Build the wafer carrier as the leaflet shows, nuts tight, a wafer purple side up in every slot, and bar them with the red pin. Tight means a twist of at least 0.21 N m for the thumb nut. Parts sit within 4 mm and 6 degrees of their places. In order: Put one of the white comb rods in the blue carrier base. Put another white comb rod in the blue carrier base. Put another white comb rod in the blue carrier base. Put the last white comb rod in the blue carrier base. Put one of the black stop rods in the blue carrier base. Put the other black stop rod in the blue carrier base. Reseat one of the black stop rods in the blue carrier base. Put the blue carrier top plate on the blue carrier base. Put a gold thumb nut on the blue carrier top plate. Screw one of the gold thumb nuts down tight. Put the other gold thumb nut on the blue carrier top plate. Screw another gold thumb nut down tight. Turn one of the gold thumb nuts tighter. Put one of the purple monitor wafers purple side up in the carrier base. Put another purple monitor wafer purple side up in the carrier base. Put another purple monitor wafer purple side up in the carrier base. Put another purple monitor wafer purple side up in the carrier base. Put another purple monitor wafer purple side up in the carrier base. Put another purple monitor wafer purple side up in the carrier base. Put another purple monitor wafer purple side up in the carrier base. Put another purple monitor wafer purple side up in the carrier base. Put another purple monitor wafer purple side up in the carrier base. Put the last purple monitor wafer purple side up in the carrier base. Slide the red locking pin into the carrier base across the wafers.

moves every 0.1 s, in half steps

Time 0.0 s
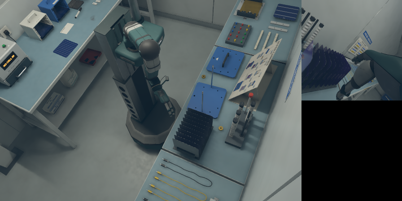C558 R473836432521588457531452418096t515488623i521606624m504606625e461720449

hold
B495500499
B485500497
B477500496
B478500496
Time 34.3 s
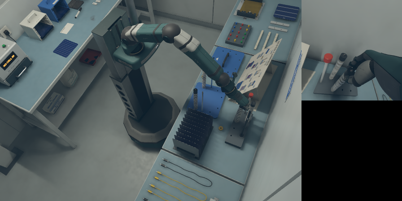C558 R577830428516598513564500423019t515528624i524561626m506562625e487730482

hold
hold
R499490501t501513497m500495498
R499478501i498492498
R499458501t502514497
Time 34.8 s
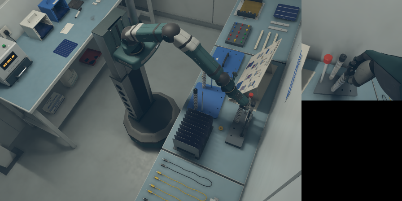C558 R577829428516598513564499423019t515528624i525561626m506562625e487729482

R498446506t502514496
R492452525499498499500t502516496i498491497m500494498
R483470546499494499500t502516495
R475486571500492500500
R469494590501490501500
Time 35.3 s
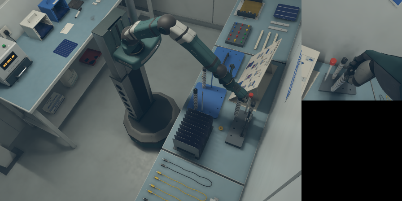C558 R574819436517598513567498426018t515529624i524562626m506562625e483718488

R464500601501488501500
R463500609500486500500
R461500610500486500500
R463500611501486501500
R463500611501484501500
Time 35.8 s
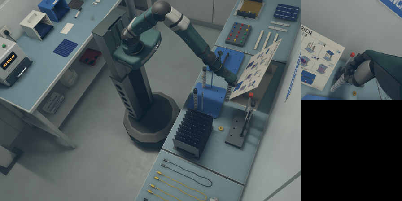C558 R564819463515598515575498434018t515529624i524562626m506562625e477706499

R464500610501484501500
R468500603501484501500
R472502592501486501500
R477508571501488501500
R485518551501492501500
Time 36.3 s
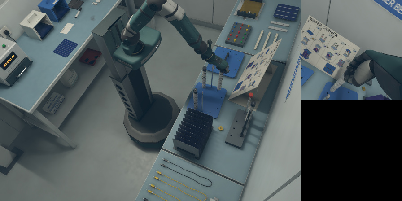C558 R556820487513598517583499444018t515529624i524562626m506563625e473700508

R495532527
R498544511500498500500
R500540503
R501526501
R500512500
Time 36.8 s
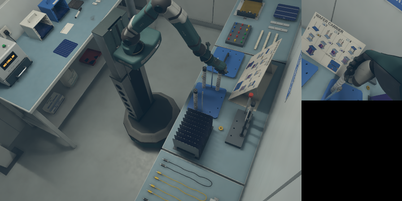C558 R555829490512598517584499446018t515529624i524562626m506563625e478704508

hold
hold
R500498500
hold
hold
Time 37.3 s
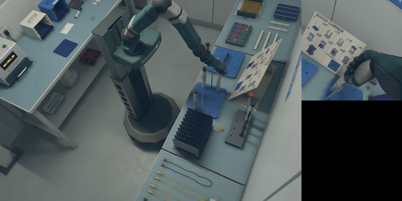C558 R555830490512598517584499446018t515529624i524562626m506563625e478704508

hold
hold
R501498501
R504498501
R504500501t502515496i498490497m500493497
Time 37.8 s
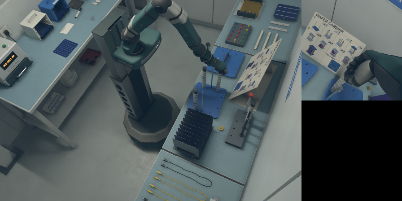C558 R556830491512598517584499446018t515529624i524562626m506563625e479704508

R503502500
R500504500
R500506500500500500500
R500508500
R499508499
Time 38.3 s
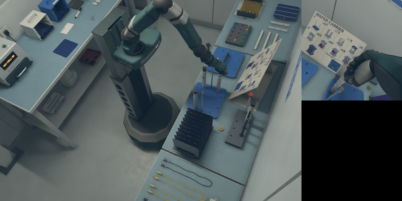C558 R556831491512598517584499446018t515529624i524562626m506562625e480705508

R497510500
R497510500
R497510500
R499508499
hold
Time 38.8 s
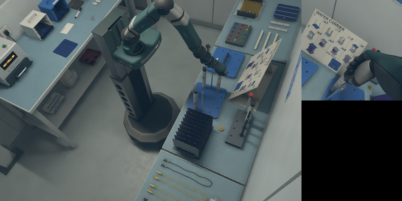C558 R555834491512598517584499446018t515529624i524562626m506562625e481707507

hold
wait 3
R500502500t501508498i499495498m500497498
Rt500501500i500499500m500499500
Rt500498500i500502500m500502500
Rt500496500i500504500m500504500
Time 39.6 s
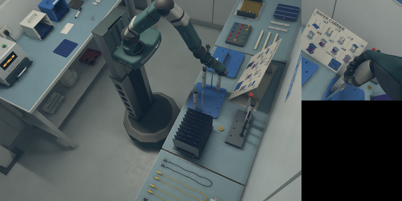C558 R555834491512598517584499446021t515527625i524563626m506563625e481707507

Rt500491500i500512499m500510500
Rm500509500
Rt501497500i500507500
Ri500501500
R500492500
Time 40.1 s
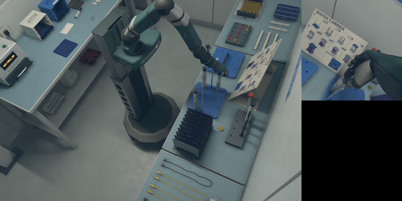C558 R555834491512598517584499446039t515520624i524574626m506573625e481707507

R500478500t500501500
R499462499
R500450497m500499500
R512456481499500501500t500499500i500501500m500501500
R527470457497502503500
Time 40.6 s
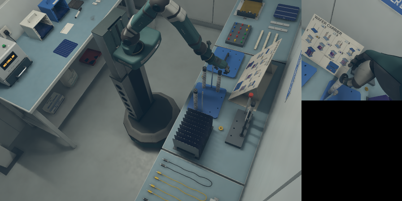C558 R557824488512598516584499446038t515520624i524573625m506573625e476702508

R543484431495502503500m500501500
R553490413493502505500
R558490404490500505500
R559490400490500505500
R558490399490500505500
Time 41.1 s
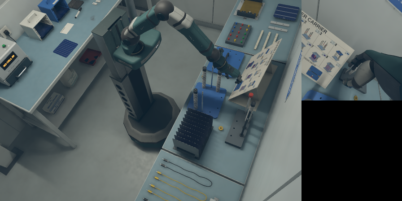C558 R571822465507599510584499445039t515520624i524574625m506574625e481709500

R558490399492500503500
R558490399492498503500
R558490402492498506500
R558488402492496506500
R558490402492496503500
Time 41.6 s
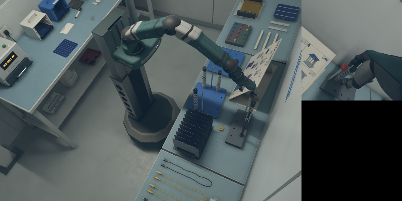C558 R586819440501600503585501447039t515520624i524574625m506574625e489725490

R552496415493498502500
R539504435496498502500
R523512462496498502500
R509520481
R501518496
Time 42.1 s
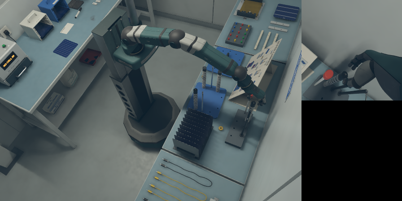C558 R592822427499600500586501448039t515520624i524574625m506574625e494742483

R499510499
hold
hold
hold
R501508501
R503516503499500499500
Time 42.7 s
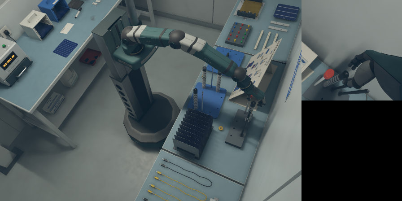C558 R593823428500600500586500448039t515520624i524574625m506574625e494743483

R504526501
R501532501
R500530500500500500500
R500524500
hold
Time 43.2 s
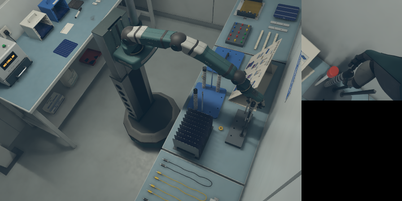C558 R593830428500600500586500448039t515520624i524574625m506574625e495747482

hold
hold
R499500499t500506500i500495500m500496500
hold
Ri500495500m500496500
Rt500505500i500495500m500496500
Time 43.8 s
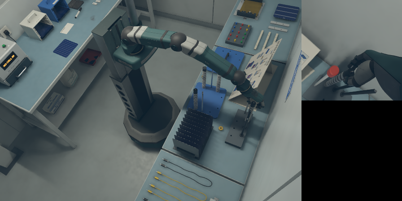C558 R593830427500600500586500448030t515525624i524569625m506570625e495747482

Rt500504500i500495500m500496500
Rt500504500i500495500m500496500
Rt500504500i500495500m500496500
Rt500499500i500499500m500496500
Rm500496500
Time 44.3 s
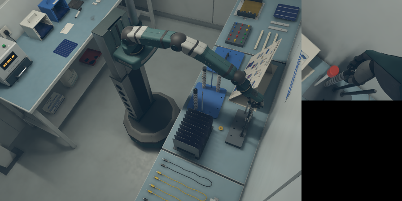C558 R593830428500600500586500448021t515528625i524564626m506564625e495747482

Rt500505499i499497499m500499500
Rt501513497i499494499m500498499
hold
Rt501512497i499493498m500497498
Rt501512497m500496498
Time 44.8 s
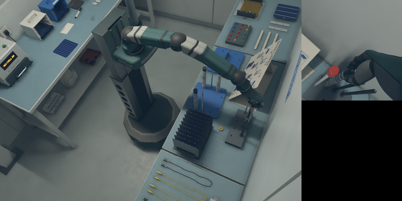C558 R593830427500600500586500448019t515530624i524563626m506564625e495747482

Rm500495498
hold
Rt501513496
R500494500i499493498
R500486500
R500470500t502513496i498492498
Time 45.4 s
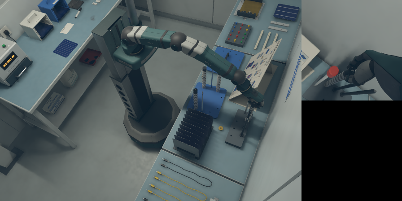C558 R593829427500600500586500448018t515530624i525563626m506564625e495746482

R499454501
R490448502t502514496i498491497m500494498
R473458503500502500500t502516496
R449474506
R427488513500504500500
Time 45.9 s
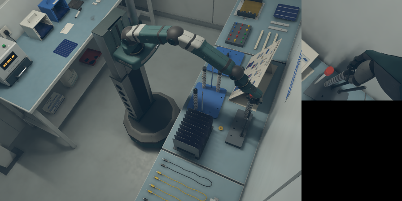C558 R588819428501600500585499447018t515530624i524563626m507564625e491734484

R411496525500504500500
R402500536500504500500
R399500542
R399500544501502501500
R399500547501502501500
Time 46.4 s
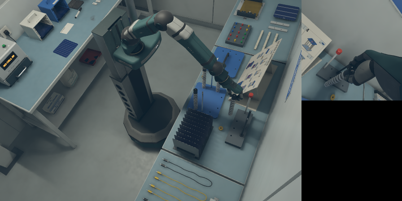C558 R563819438502600499583498445018t515530625i524563626m507564625e479713489

R401500549501502501500
R406498545501502501500
R415500539501502501500
R432506528503502503500
R452516519503502503500
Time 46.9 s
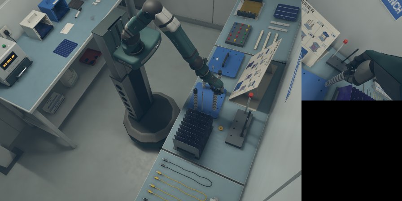C558 R541820449501600499582498443018t515530625i524563626m507564625e467700495

R474528509
R489540504
R497540500
R501530499500500500500
R500518500
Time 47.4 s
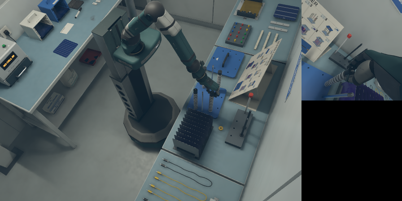C558 R537828450500600500582500442018t515530625i524563626m507564625e470703493

hold
hold
hold
hold
R500500500
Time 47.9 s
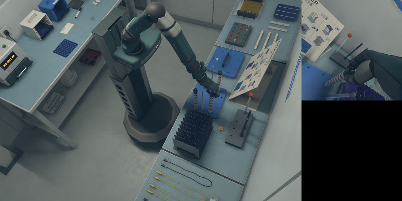C558 R537829450501600500582499442018t515530625i524563626m507564625e471704492

R499500501
R499502501
R499502501
R499502501t503515495m499493497
R499504501
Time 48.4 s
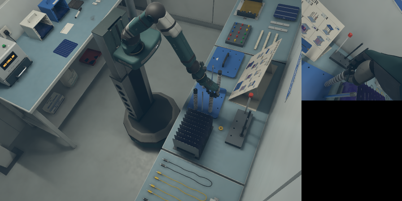C558 R537830450501600500582499442018t515530625i524563626m506564625e471704492

R497506500
R499508499
R501510499
R503510497
R503510497
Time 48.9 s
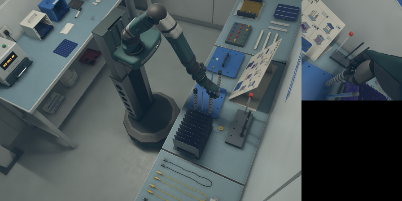C558 R537832450501600500582499442018t516530624i524563626m506563625e472706491

R500508497
R499508499
R500506500
hold
hold
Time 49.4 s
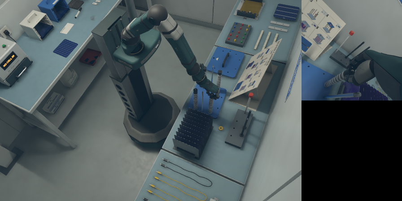C558 R537834450501600500582499442018t516530624i524563625m506563625e473707491

hold
R500500500
hold
hold
hold
R500500500t501515495m500494498
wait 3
Rt501511497i499493498m500496498
Rt500503500i500498500m500499500
Rt500499500i500501500m500501500
Rt500497500i500504500m500503500
Rt500495500i500507500m500506500
Rt500492500i499510500m500510500
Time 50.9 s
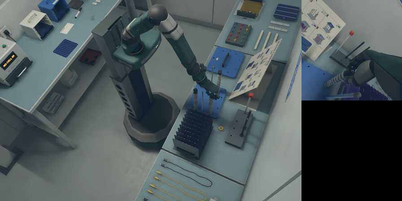C558 R538834450501600500582499442026t515526624i524567626m506567625e473707491

Rt500494500i499506500m500506501
Rt500497500
hold
hold
R500496500
R499486499
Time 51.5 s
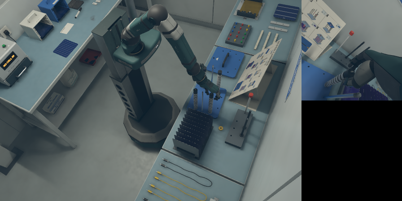C558 R538833450501600500582499442037t515521624i523573626m506573626e473707491

R499472499m501500500
R500458497
R508452491501502499500t500502500i500498500m500498500
R525462469503508497500t500506499i500497499m500497499
R545476443507514495500t500504500i500495500m500496500
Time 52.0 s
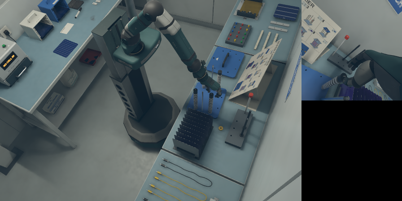C558 R540824447502600500580499440033t515523624i523571625m506571626e469703493

R562486424508520494500t500505499i500497499m500497499
R571488414508522491500t500499500i500501500m500499500
R571488411509522490500t500505499i500498499m500497499
R571488411509522490500t500499500i500501500m500500501
R571488408509522490500t500505499i500498500m500498499
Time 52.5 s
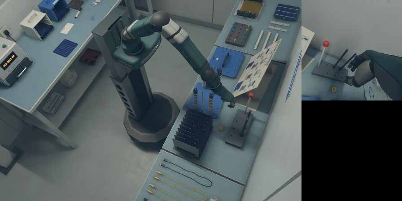C558 R557821426509599508568500426025t515528624i523568625m506567625e476714484

R571490408508522488500t501510498i500495499m500495498
R572490409508520488500t501512497i500494499m500494498
R567494415506518490500t499495501i500501500m500502501
R554502430505514491500i500504501
R538510451504510493500
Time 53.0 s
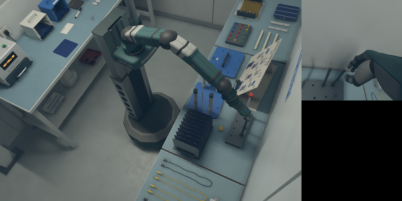C558 R575819405518598513554501416022t515530623i523567625m506566625e484735474

R518518476501506496500t500496501
R505522491
hold
R500506500
hold
